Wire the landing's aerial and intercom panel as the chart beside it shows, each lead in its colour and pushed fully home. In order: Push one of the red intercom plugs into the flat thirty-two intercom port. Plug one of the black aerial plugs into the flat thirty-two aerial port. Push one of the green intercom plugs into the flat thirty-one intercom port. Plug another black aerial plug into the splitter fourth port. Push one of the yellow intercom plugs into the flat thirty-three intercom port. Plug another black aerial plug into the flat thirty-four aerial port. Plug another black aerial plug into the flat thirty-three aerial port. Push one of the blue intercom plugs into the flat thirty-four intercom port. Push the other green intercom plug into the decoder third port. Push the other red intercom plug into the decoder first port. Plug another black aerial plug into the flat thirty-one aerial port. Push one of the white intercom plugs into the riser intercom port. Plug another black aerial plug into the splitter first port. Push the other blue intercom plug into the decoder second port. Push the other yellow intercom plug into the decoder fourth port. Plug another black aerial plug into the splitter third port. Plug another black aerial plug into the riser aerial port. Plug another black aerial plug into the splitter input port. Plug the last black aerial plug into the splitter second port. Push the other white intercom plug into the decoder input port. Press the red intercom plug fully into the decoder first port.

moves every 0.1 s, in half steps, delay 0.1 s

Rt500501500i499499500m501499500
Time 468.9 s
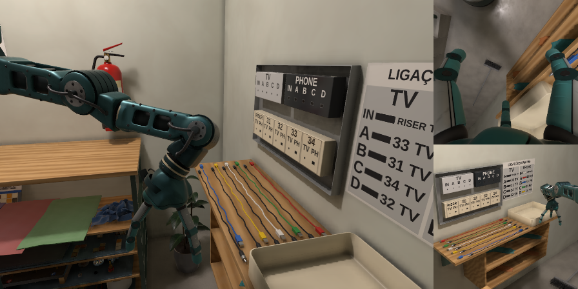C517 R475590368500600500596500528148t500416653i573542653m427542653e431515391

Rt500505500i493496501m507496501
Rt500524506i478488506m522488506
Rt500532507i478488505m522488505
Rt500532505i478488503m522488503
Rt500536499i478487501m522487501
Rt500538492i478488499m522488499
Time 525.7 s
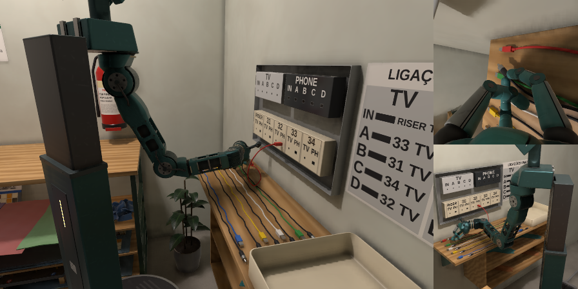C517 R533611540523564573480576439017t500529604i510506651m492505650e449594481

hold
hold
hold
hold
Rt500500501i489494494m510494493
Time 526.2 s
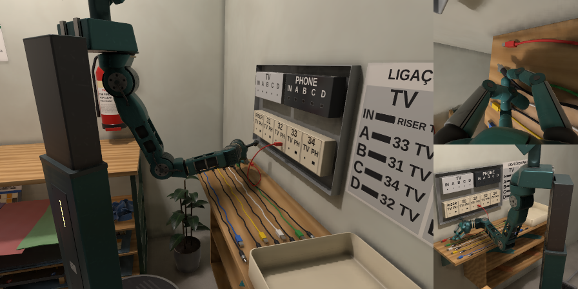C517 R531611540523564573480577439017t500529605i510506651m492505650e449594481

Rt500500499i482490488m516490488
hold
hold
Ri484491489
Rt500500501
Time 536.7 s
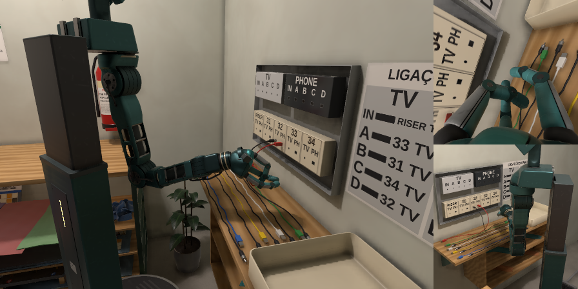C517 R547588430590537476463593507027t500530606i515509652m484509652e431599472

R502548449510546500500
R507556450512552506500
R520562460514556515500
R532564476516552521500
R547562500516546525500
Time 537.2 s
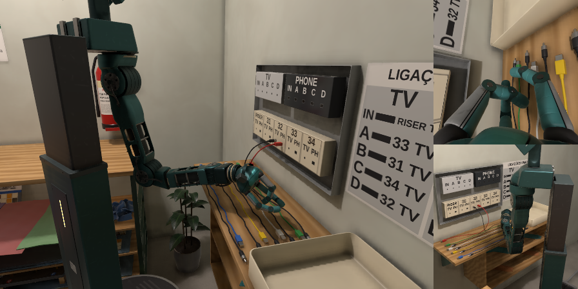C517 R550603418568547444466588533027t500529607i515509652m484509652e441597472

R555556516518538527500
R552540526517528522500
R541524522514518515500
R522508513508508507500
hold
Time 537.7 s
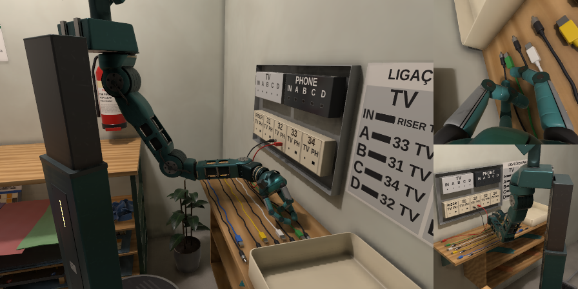C517 R561613422546564438462577552027t500529607i515509652m484509652e462588473

hold
R500500500
hold
hold
Ri505503500m495503500
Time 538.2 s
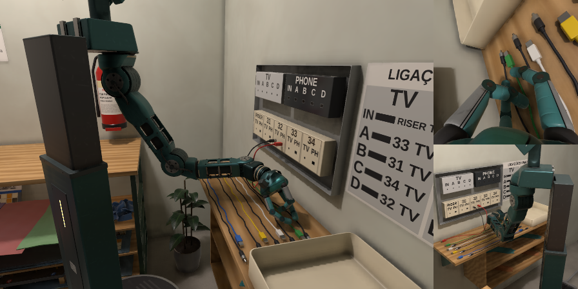C517 R561613422546564438462577552027t500530606i515509652m484509652e462588473

hold
hold
hold
hold
hold
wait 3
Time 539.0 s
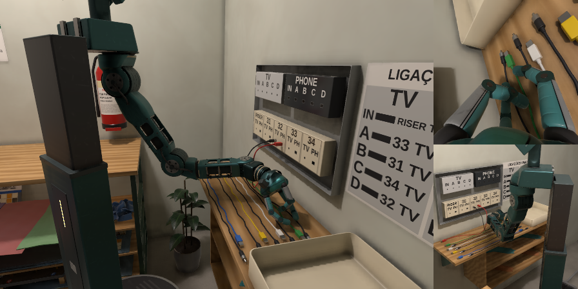C517 R561613422546564438462577552035t500530606i520512652m479512652e462588473

hold
R502512493500498500500
R505524486500496500500
R505528484500496500500
R506524481
R506514481
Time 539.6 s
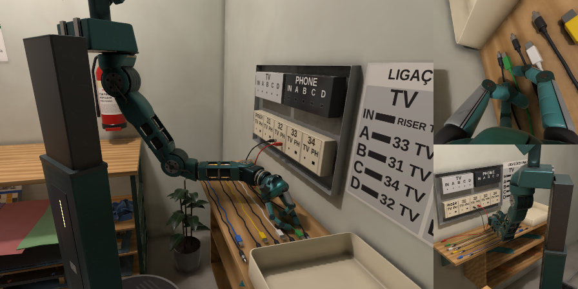C517 R562618419547564439461577551035t500530606i520512652m479512652e463587472

R504506479m500500501
R505506476i502501501
R505506476m499501502
R503506478m498501502
R501508482i503502502m497502502
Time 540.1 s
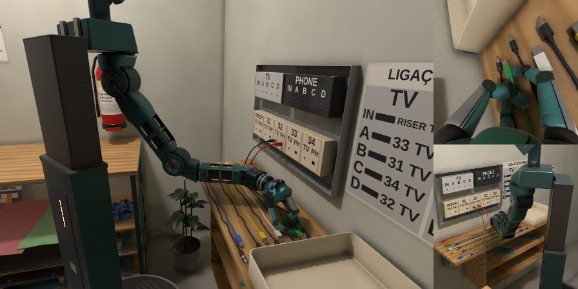C517 R563618414547564440461577551033t500529607i519511652m481511652e465586469

R500510487i502501501m495503502
hold
Ri503502501m494504501
Ri504503501m493504501
Ri505503501
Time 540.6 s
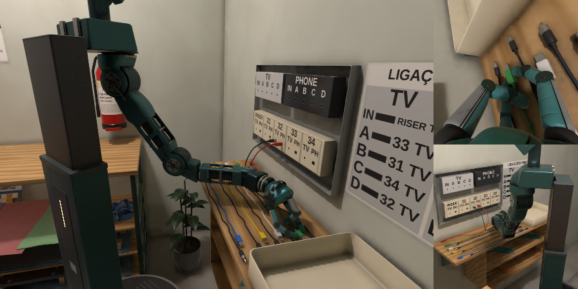C517 R563618413547564440461577551033t500529607i519511652m480511652e465586469

Ri507504502m492504501
hold
R499508498i508505503m493504503
hold
Ri508505503m496502504
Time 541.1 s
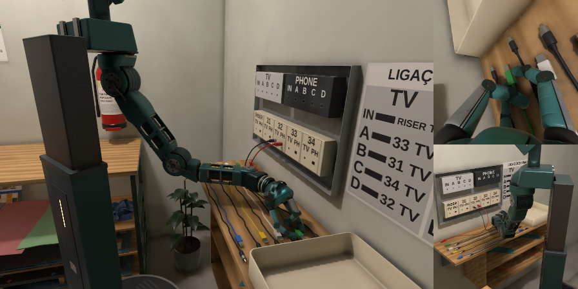C517 R563618412547564439461577551036t500530606i521512653m478513652e465585469

hold
hold
hold
Ri489494499m510494499
Ri487492497m515492496
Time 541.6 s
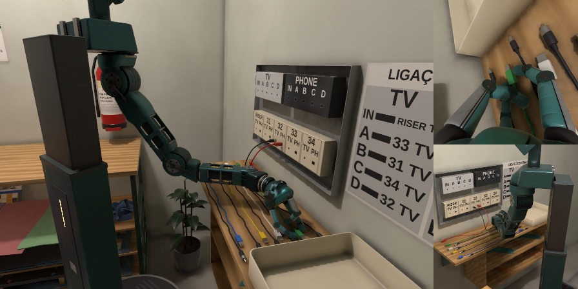C517 R563618413548564439461577551036t500530606i522512653m479512654e465586469

Rm513492496
Ri496499500m506498498
R501502502i498501500m506499498
Ri500501501m507499498
Ri499501500m509498497
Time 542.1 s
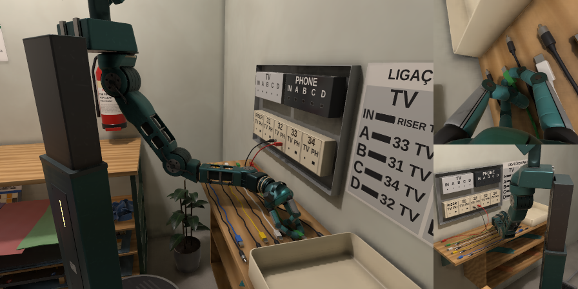C517 R563619412547564439461577551024t500529607i514508653m487507653e465586469

hold
hold
R498494501
R496482501
R489470498i497498499
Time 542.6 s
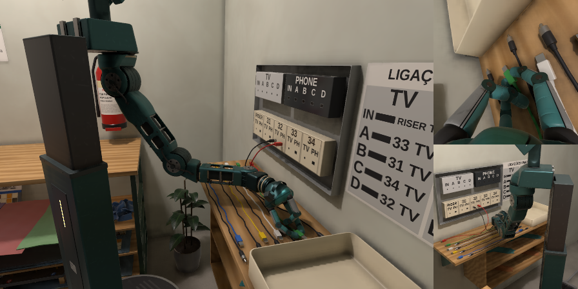C517 R563618413547564439461577551025t500530606i517510654m489506653e464586469

R481462494i495497498m507496497
R470466493i494496497m507496497
R467472490i494496497m508496497
R477484492i494495497
hold
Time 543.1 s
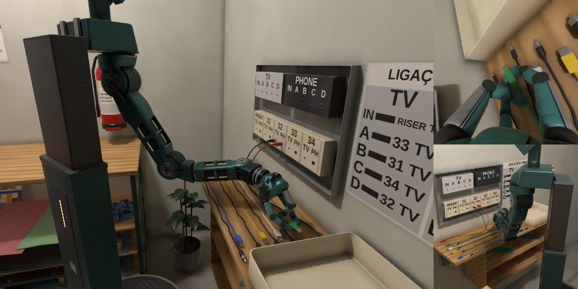C517 R557609411547564440461577551024t500530606i518510655m491505653e458590469

hold
hold
R492494503492492499500
R482490506483480498500
R471484514476470495500
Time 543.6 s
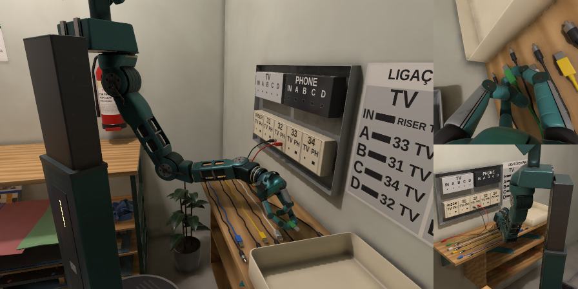C517 R556609411550562439459579546024t500529607i518510655m491505653e454592469

R464478525472464493500
R463474540471458492500
R462470553471454492500
R464468562475456494500
R464468565479460496500
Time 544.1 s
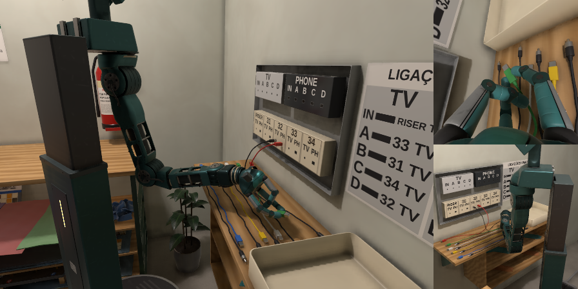C517 R547602421573544448454588509024t500529607i518510655m491505653e432599473

R464460572482460496500
R458450584482456493500
R456440595484454495500
R461432602486456495500
R466430601490458497500
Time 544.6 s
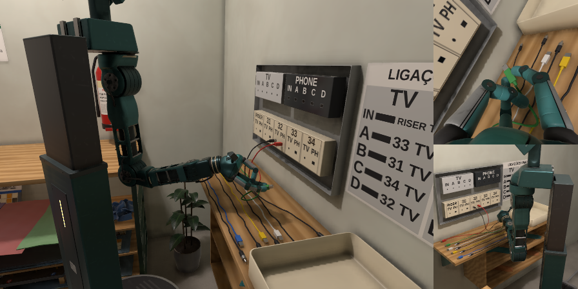C517 R537589444590534473459589478024t500530606i518510655m491505653e417600478

R470428600493460498500
R473426598494462499500
R480420597496462498500
R489422598496464501500
R500428603496464505500
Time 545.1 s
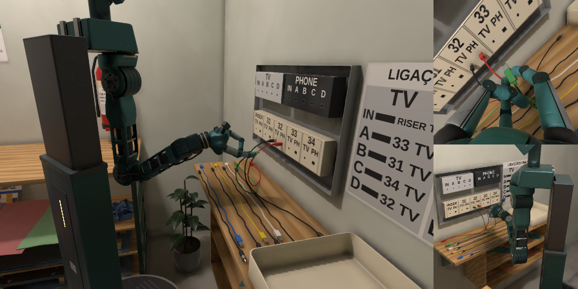C517 R530570471595533503471587460024t500530606i518510655m491505653e418600478

R515448604497468512500
R538476607498474527500
R552504596498484537500
R556520568498500541500
R550526540498510537500
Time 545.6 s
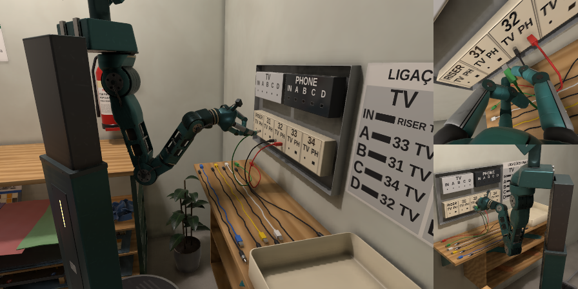C517 R538563497583552521463579451024t500529607i518510655m491505653e443596478

R540518523499514528500
R526512511500512517500
R511504504
R503500500498502501500
hold
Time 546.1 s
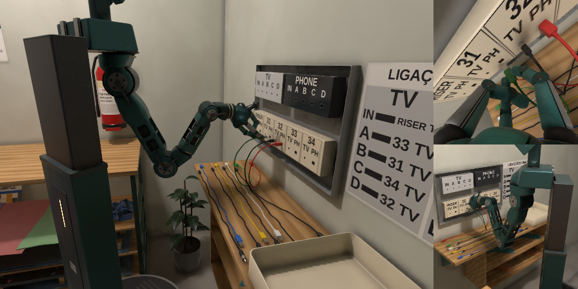C517 R545568501573567514445570455024t500530606i518510655m491505653e452593481

hold
hold
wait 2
R500502500
hold
Re489492498
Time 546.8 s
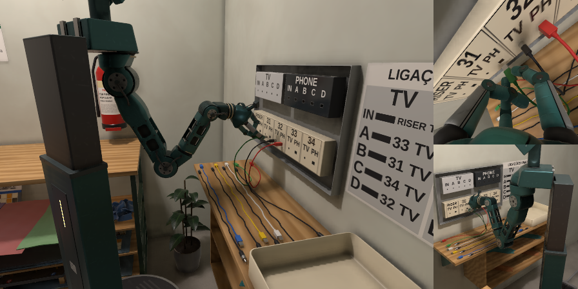C517 R545568501573567513445570455024t500529607i518510655m491505653e452593481

Re480484497
Re475480496
Re473478498
R500502500e472474496
R500502500e470470497
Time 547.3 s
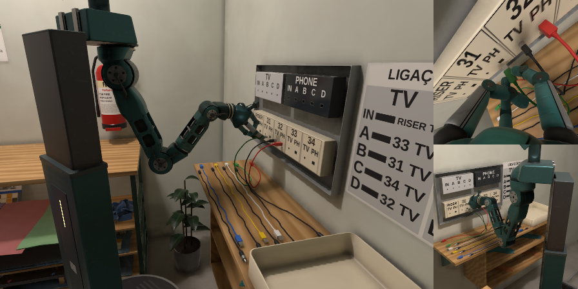C517 R545568501573567514445570455024t500530606i518510655m491505653e446588481

Re469468496
Re470466497
Re473466498
Re476468498
Re480470497
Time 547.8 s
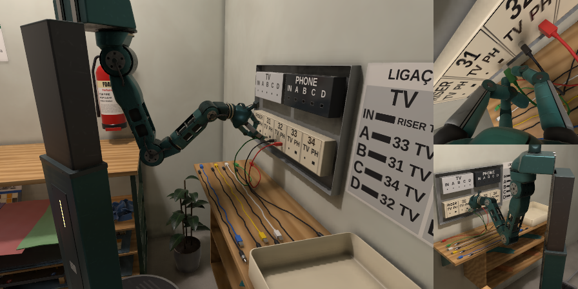C517 R545568501573567513445570455024t500529607i518510655m491505653e439579480

R500500500e483472498
R500498500e486476498
R500498500e492482499
Re494490499
hold
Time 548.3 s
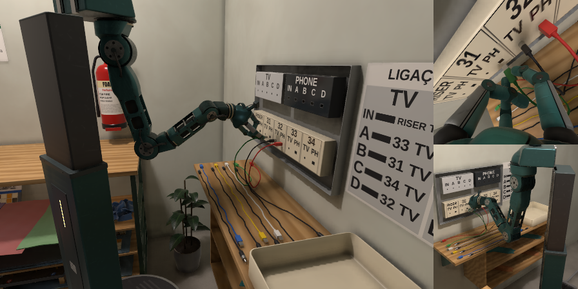C517 R545568501573567514445570455024t500529607i518510655m491505653e436573479

hold
hold
R504500502498500501500
R508500504497500502500
R509500506497502502500
R509498506497502502500
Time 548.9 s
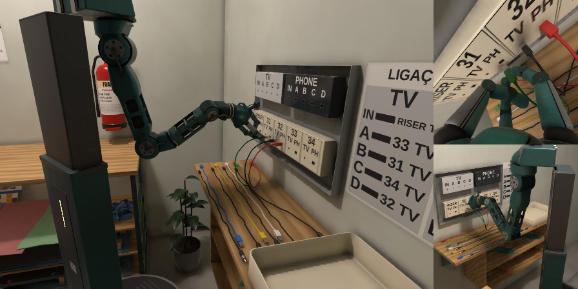C517 R546568502573568512444569454024t500530606i518510655m491505653e437573480

R508498504
R507498502497500500500
R507500502
R508500501
R510500503
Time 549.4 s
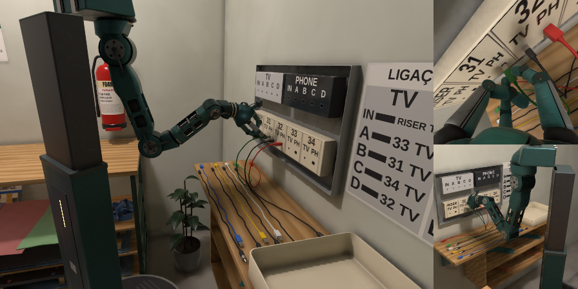C517 R549568502572568511443568453024t500530606i518510655m491505653e440572481

R508498501
R504498502
hold
hold
R503500500
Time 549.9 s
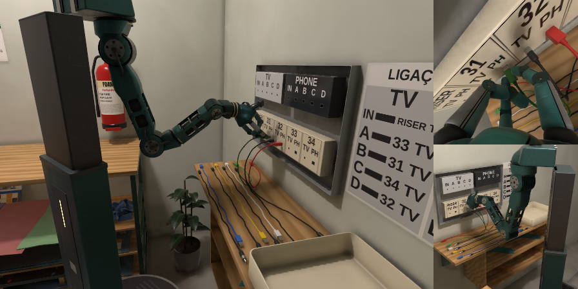C517 R550568503572568511443568453024t500530606i518510655m491505653e441572481

hold
R507500502
R512500503
R515500504
R512502503
R510500503
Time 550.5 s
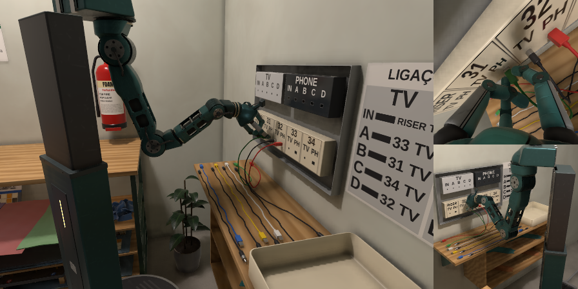C517 R551568503572568510443567453023t500529607i518511655m492505652e442572481

hold
hold
hold
Ri498499496m491505499
Ri500500497
Ri501501497m491505499
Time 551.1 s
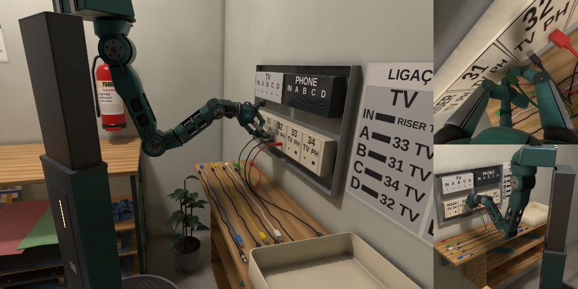C517 R552567503572568510443568453027t500529607i518511653m487508651e443571481

Ri499499497m490505500
Ri497498498m497502501
Ri497498500m501500501
Ri496497502m503498501
Ri494496502
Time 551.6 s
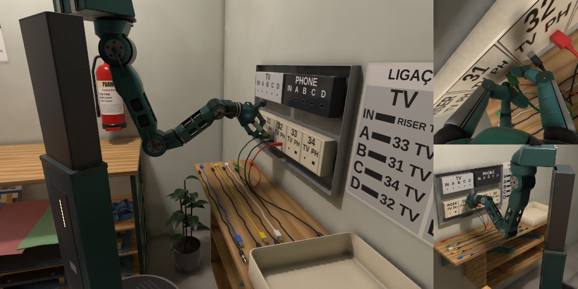C517 R552567503573568511443568453031t500530606i518510652m482510652e443571481

Ri493496501
Ri494497500
R500502503
Ri497499497
Ri502501497
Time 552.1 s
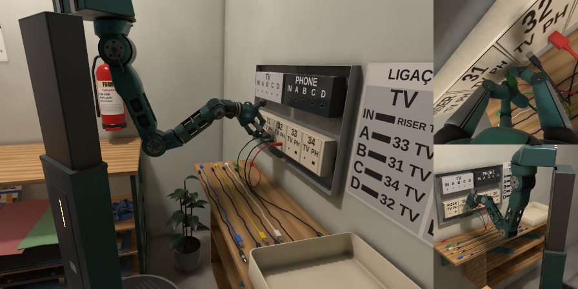C517 R552567503573568510443568453028t500529607i515509654m483510652e443571481

Ri507504498
R496504501i508504498
R485506496i505503498
R476510491i499499500
R470510490i496498501
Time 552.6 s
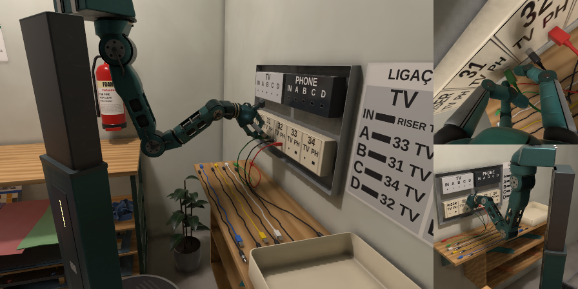C517 R549569503572568511443568453033t500529607i522513651m483510652e440572481

R474510492i495497501
hold
hold
hold
hold
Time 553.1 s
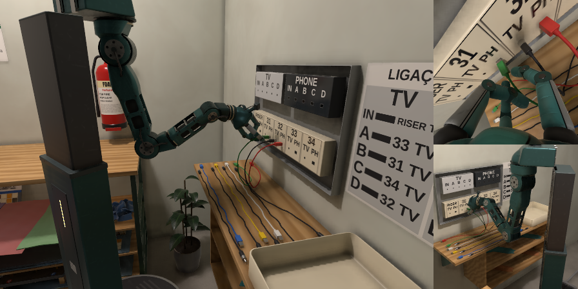C517 R546570502572568511443568453029t500530606i517510652m483510652e436573480

Ri495497500m505497500
Ri483490491m518490490
Ri482490489m518490489
Ri496498502m518490488
Ri483490487m517490487
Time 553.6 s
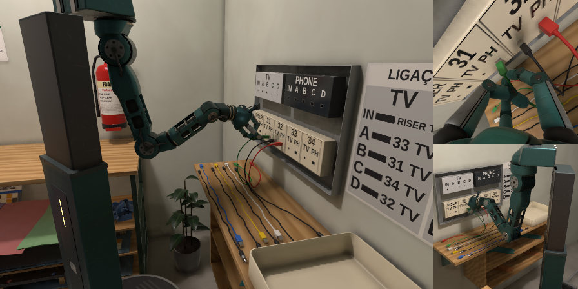C517 R546570501572568510443568453016t500529607i510506649m493504648e436573480

hold
Rt500500499m516491486
Rt500500498m516491486
Rm516491486
Rm515491485
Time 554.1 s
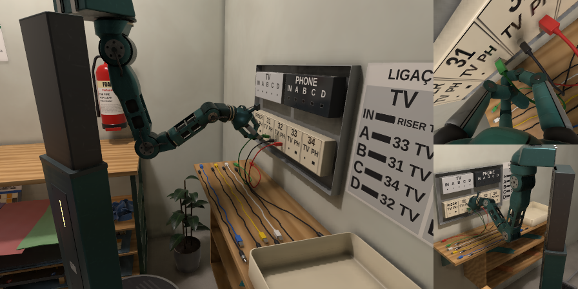C517 R546571501572569510443567453010t500529605i508504647m498501644e436573480

Rt500500501i485491490
hold
Rt500500502
R507494502
R514496502
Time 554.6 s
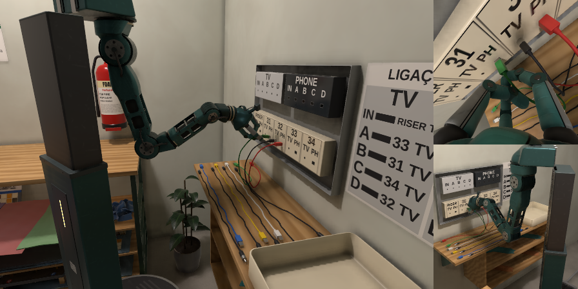C517 R546571501572569510443567453010t500529607i508504647m498501644e436573480

R520496503
R525496504t500500498
R529496506
R530496507
R533496508
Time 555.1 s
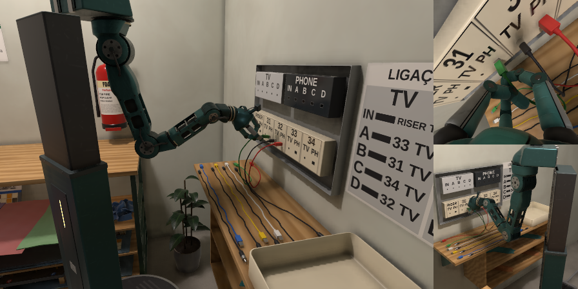C517 R547572501572569510442567453009t500529605i507504645m499501643e438573480

R534496509
R534494509t500500501m515491486
Rt500500502
R534494509
hold
hold
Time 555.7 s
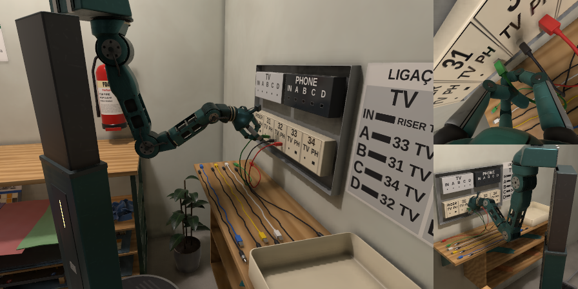C517 R547572501572569510442567453009t500529607i507504644m499501643e438573480

Rt500500498
hold
R534498509
R537502510
R537502510
Rt500500501
Rt500500502
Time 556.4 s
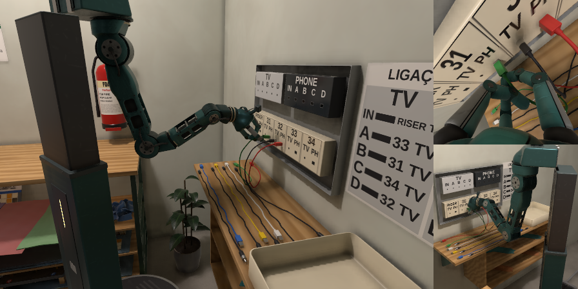C517 R548572502572568510443567453010t500530605i507504645m499501643e438573480

hold
hold
hold
Rt500500499
R522494506t500500498
R515492504
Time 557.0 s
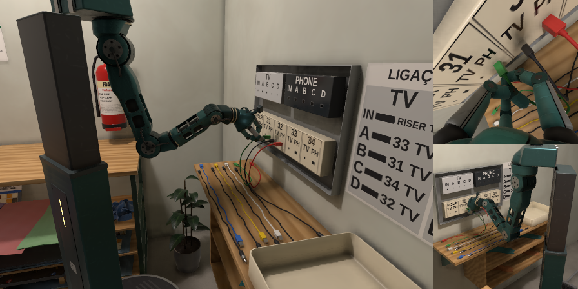C517 R548573502572569510443567453010t500530606i507504645m498501643e438573480

R507490502
R502488503
R498488501t500500501
R498488501t500500502
hold
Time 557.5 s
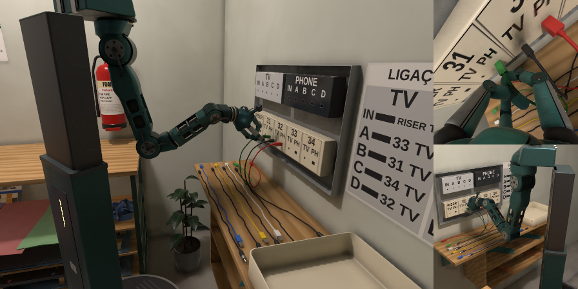C517 R548572502572569511443567453011t500530606i508505646m498501644e437573480

hold
hold
Rt500500498i500500503m508496498
Ri507504506m491505507
Rm488507507
Ri514508507m483510508
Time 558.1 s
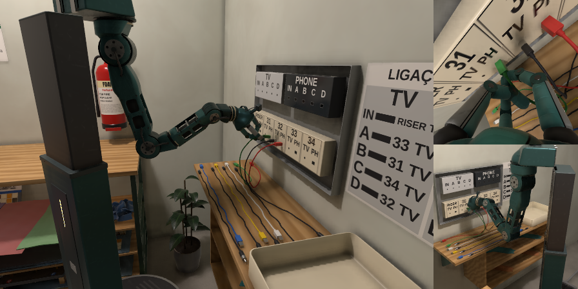C517 R547571502572568511443567453014t500530605i510506650m496502648e437573480

Ri517510506m489506504
Rt500500501i518511506m496502501
Rt500500502
R500502500i497498499
Ri489493496m501499500
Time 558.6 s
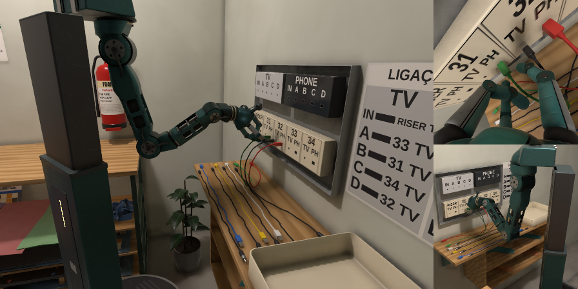C517 R548571502572568511443568453039t500530606i530517657m484509652e438573480

Ri487493496
hold
hold
Ri495497498
Ri493496496
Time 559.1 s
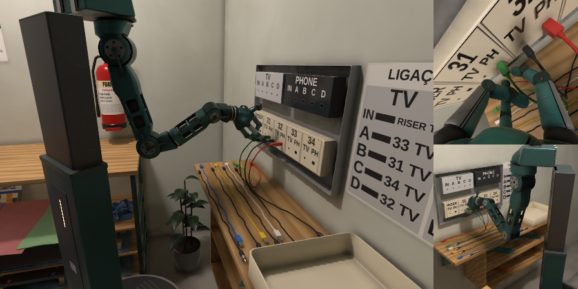C517 R548571502572568511443568453028t500530607i517510653m485509653e437573480

Ri492496496
Ri493496496
hold
Ri497498498
Ri499499500
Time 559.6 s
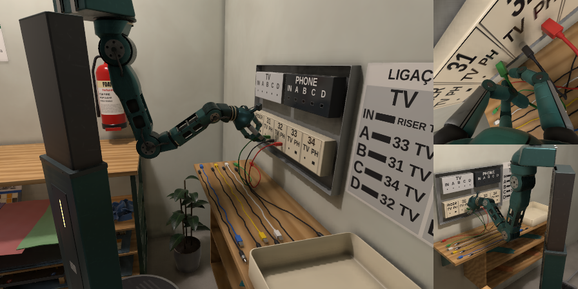C517 R548571502572568510443568453025t500530607i513508651m485509653e437573480

R493496500507500500500i501500501
R480490497519504496500i502501502
R470476490532506489500i503502502
R465456484540508483500i502501501
R473448458539510478500
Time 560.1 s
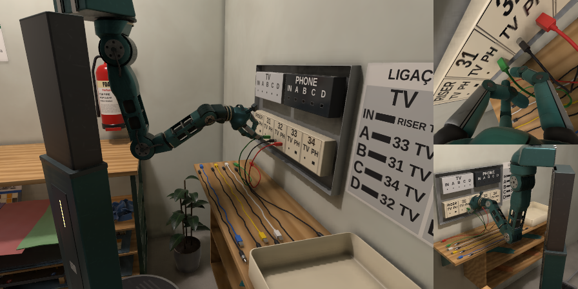C517 R543565500578559521447579470028t500530607i516509653m485509653e430574479

R488452421532514479500i499500499
R501468392515516484500
R510484380493514490500
R514504382472510496500
R514522392456506498500
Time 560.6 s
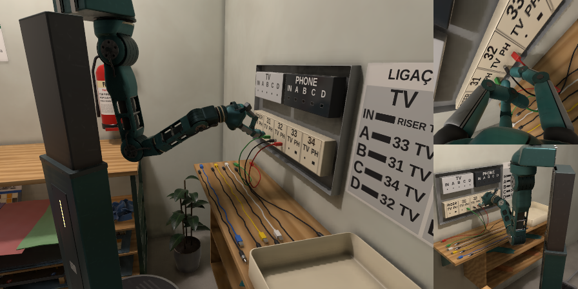C517 R543558474587548515455587479027t500530607i516509652m485509653e427575475

R514544412448500501500
R516562435445496504500
R521576452452498503500
R527584460464502499500
R530586460484512495500
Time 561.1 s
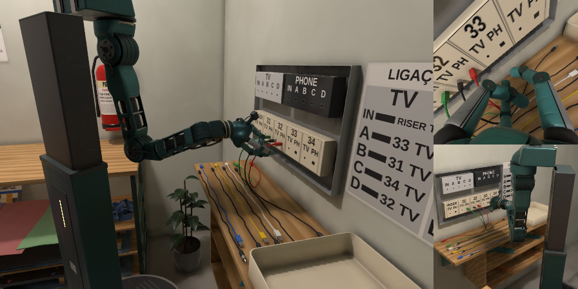C517 R548575456586551495455571446027t500530607i516509652m485509653e430574473

R530584457505530494500
R526572455521542494500
R519554456529548496500
R514538455533550500500
R514528455535550504500
